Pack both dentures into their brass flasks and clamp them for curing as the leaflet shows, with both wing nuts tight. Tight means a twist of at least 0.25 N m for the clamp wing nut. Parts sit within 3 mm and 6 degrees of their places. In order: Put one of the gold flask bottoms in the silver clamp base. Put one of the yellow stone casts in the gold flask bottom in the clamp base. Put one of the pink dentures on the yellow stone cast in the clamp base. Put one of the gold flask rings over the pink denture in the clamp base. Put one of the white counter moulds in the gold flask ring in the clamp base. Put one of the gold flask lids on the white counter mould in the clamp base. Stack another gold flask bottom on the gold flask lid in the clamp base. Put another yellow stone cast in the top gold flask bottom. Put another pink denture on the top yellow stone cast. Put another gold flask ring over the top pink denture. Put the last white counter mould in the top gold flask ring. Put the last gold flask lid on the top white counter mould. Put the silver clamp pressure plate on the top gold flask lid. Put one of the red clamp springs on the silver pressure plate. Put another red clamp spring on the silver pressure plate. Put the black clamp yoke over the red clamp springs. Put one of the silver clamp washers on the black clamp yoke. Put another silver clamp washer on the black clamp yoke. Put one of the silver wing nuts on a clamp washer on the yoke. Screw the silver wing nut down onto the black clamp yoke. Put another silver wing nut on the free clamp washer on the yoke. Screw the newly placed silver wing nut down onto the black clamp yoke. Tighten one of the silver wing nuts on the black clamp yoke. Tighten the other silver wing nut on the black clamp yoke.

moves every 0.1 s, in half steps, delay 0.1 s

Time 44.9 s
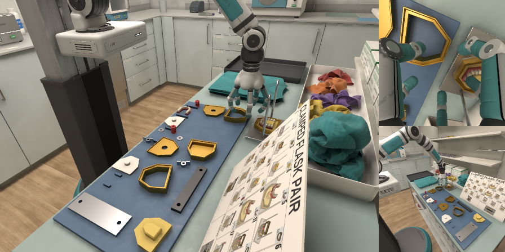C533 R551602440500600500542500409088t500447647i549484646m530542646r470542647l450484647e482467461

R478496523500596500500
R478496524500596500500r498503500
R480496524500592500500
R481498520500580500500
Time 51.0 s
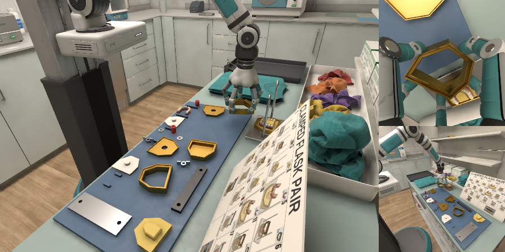C533 R547600442499600500595501469085t500449646i549484646m531541646r469539646l452486646e480463462

R503492485502398500500m476477490
R507492482500398500500
R528496474500408500500
R560502460500426500500
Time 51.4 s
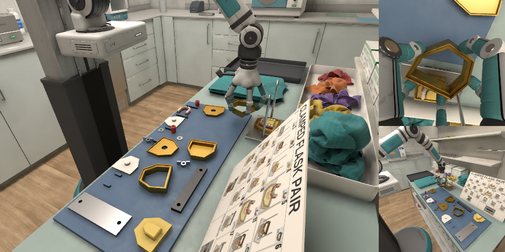C533 R549599438499600500591501542085t500449646i549484646m531541646r470539646l452486646e480464461

R580508450502450500500
R582508452502476498500
R566506461500494498500
R544502473
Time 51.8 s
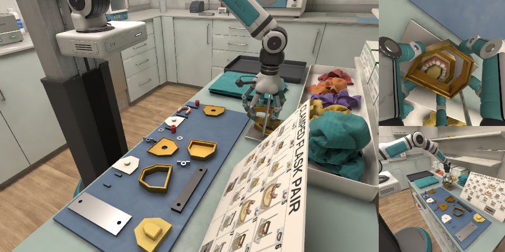C533 R566601429499600501573500568085t500449646i549484646m531541646r470539646l452486646e486479456

R524498485
hold
hold
R498496500
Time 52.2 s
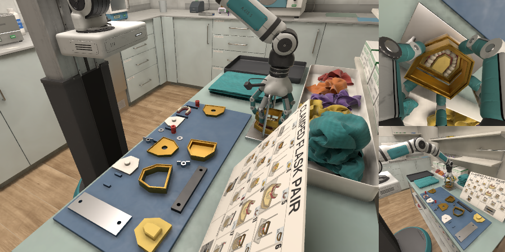C533 R570602426499600501573501568085t500449646i549484646m531541646r470539646l452486646e488487455

hold
R498500500497500494500
R498506500493498483500
R496510501493498483500
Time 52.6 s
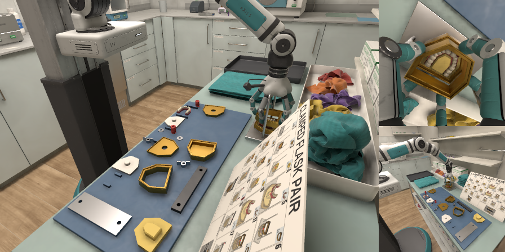C533 R571603426502600499573499568085t500449646i549484646m531541646r470540646l452486646e488486455

R496512501496500491500
R494510501
R492502501
R492498501501500504500
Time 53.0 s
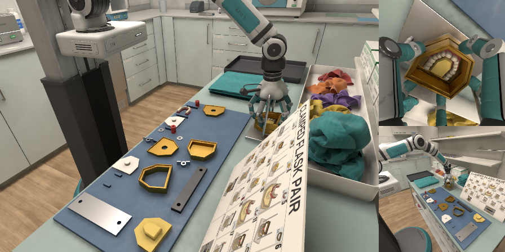C533 R570606426508600496573496568085t500449646i549484646m531541646r470540646l452486646e487483456

R496498501503500507500
R500502498506500511500i468510490m475477489l531492491
R500502498506500511500
R500502498505500507500
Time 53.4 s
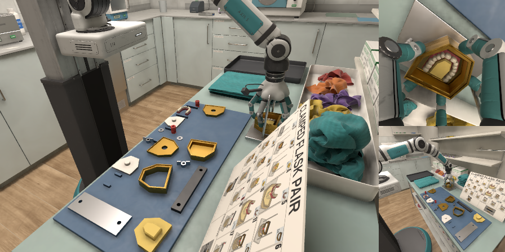C533 R570607426502600499573499568085t500449646i549484646m531541646r469540646l452486646e488486455

R500498498503500504500
hold
hold
R500498498t500517496i476507493m483482493r521488494l525497494
Rt500506499i491503499m493494499r507496499l508499499
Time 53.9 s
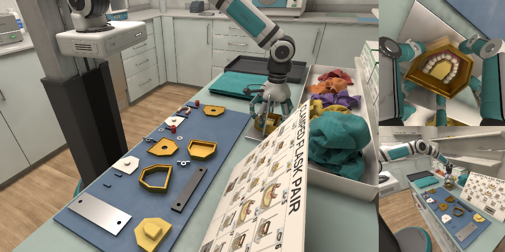C533 R571607426500600501573500568085t500449646i549484646m531541646r470540646l452486646e489490455

Rt500499500i500500501m500501500r500501500l500499500
R498496500i501500500r500501500l499499500
Rm500501500r500501500
R498496500t500499500r500501500l500499500
R498486498t500498500i502500500m501502500r499503500l498498500
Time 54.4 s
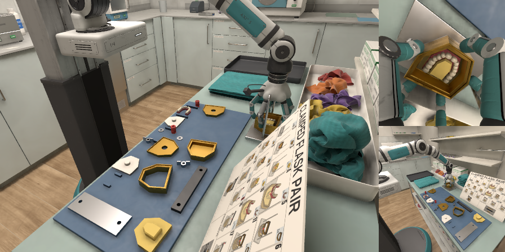C533 R571607426500600501573500568089t500446646i552483646m532542646r468540646l449486646e489490455

R498474498t500494500i506498500m503506500r496508500l493496500
R498468498t500494500i507498500m504507500r497508500l492495500
R496466501t500496500i504499500m502505500r498505500l495497500
R496444501i501500500m501502500l499499500
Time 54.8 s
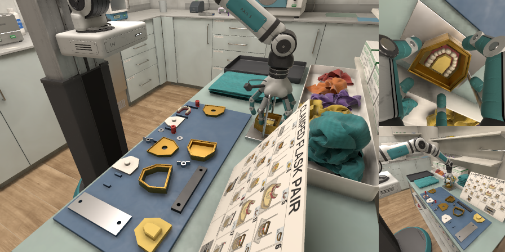C533 R571602426500600501573500568102t500441646i557481646m535548646r465547646l443482646e488487455

R498422500
R498416498i499500500
R496428499
R496448499
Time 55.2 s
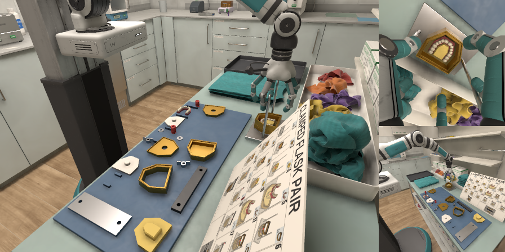C533 R571587426500600500573500568103t500440646i557481646m535548646r465548646l443482646e485478456

R498466500
hold
hold
R498498498
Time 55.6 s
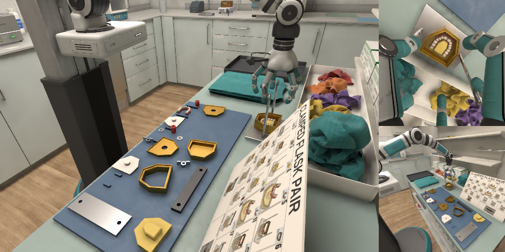C533 R571581426500600501573500568103t500440646i557481646m535548646r465548646l443482646e484474457

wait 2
Rt500496501i507498501m502503501r498504501l491497501
Rt500487503i524492499m508511503r492512503l474491499
Rt500476502i541487493m514519502r486520502l463488495
Rt500477500i540487489m514520499r485520499l461487489
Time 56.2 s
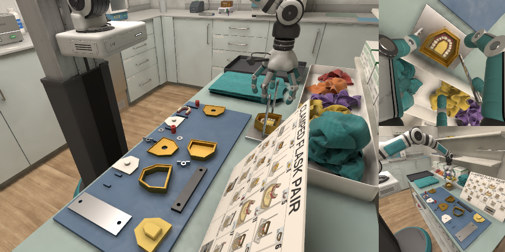C533 R571581426500600501573500568112t500436648i564479647m538552647r462552648l435479647e484474456

Rt500483498i531490486m510514498r490514498l469490486
Rt500491498i519494488r495507498l480493487
Ri511497491l488496491
Rt500499499
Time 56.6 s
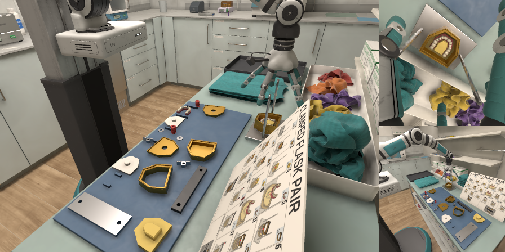C533 R571581426500600501573500568158t500411647i607465635m552572647r448572647l392465634e484474456

R496496501t500503500i503499497m499499500r501499500
R490492502500504500500t500507500m497496500r503496500
R480490502500510500500t500509500m495493500r505493500
R466494504500516500500t500510500m494492500r506492500
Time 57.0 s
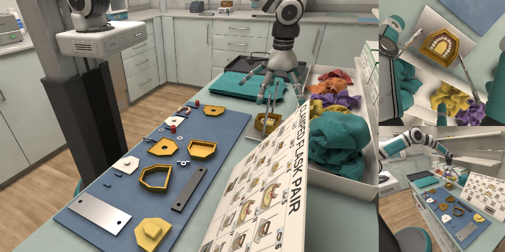C533 R570581426500600501574500568158t500413647i612464629m552571647r449571647l388464629e484473457

R454498507500522500500t500509499m494491499r506492499
R439506512500526500500t500507499m494492499r506492499
R429512513500528500500t500505500m494492500r506491500
R421518513500528500500t500505500m494492500r506491500
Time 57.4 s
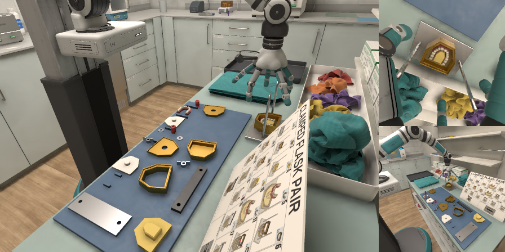C533 R561581428500600500583500555133t500425646i613463629m544560647r456561647l387463629e479464457

R417522514500530500500t500506500m493491500r507491500
R415524514500530502500t500507500m493490500r507491500
R415524514500530502500t500508500m493490500r507491500
R415524514500530500500t500508500m493491500r507490500
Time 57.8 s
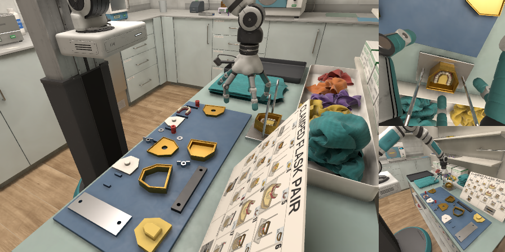C533 R544586431500600500593500536112t500432646i613463629m536550647r464550647l387463629e473455458

R416524516500530500500t500508500m493491500r507490500
R416524516500530500500t500508500m493490499r507490499
R416524516500530502500t500508500m493490495r507490495
R415524514500530502500t500509500m493490492r507490491
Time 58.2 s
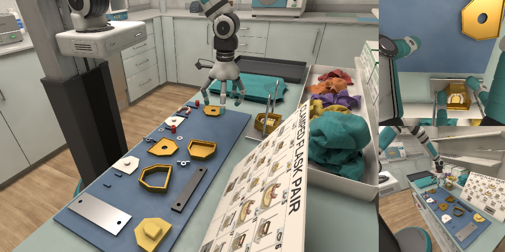C533 R526591435500600500599500514088t500441646i613463629m529540647r472539647l387463629e467448459

R415524514500530500500t500510500m494491490r506491489
R416524516500530500500t500511498m494492490r506492490
R416524516500530500500t500512494m494492493r506492494
R415524514500530500500t500511491m494492497r506492498
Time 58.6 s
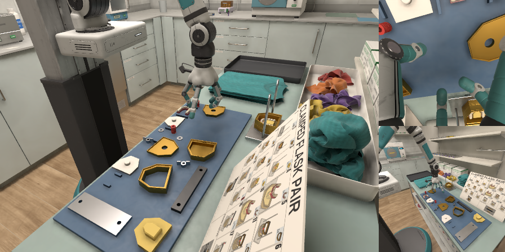C533 R508597438500600500600500491060t500453646i613463629m520528636r480527635l387463629e463445458

R417522514500530500500t500510489m495492499r504495499
R425520514500528500500t500510492m497496500r503495500
R435518512500524502500t500510495m498497500
R447514510500518502500t500509498r502498500
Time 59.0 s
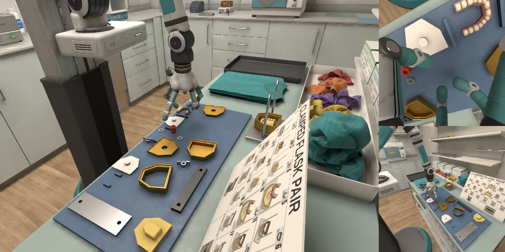C533 R491602441500600500595500469038t500467635i613463629m514519633r485520633l387463629e461443457

R457512508500514500500t500507499m499499500
R466508504500512500500t500496501m499499499r501499499
R474506503500508500500t500503500
R486502503500504500500
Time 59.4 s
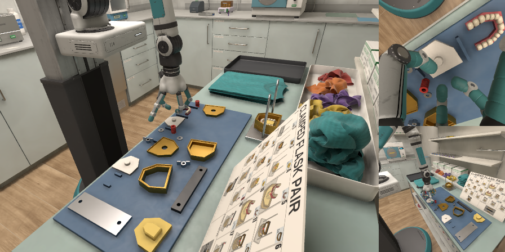C533 R482605443500600500591500458030t500475633i613463629m513518633r487518633l387463629e460443455

hold
hold
hold
R497514496
